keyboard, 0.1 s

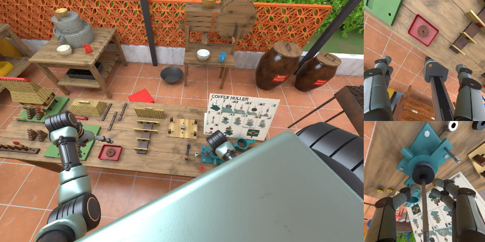R 209 782 315, 25 94 24, -63 -3 77, 31, tips 0 -24 145, 12 27 146, -12 21 146. L -429 669 269, 0 100 0, 90 0 44, 126, tips 0 75 145, 12 -74 147, -12 -74 147. Base. Head -26 57. Camera 1680, 0 84 54, 100 0 0

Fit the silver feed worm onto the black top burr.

R> a15 r7 s9 k1 e1 j2 z5
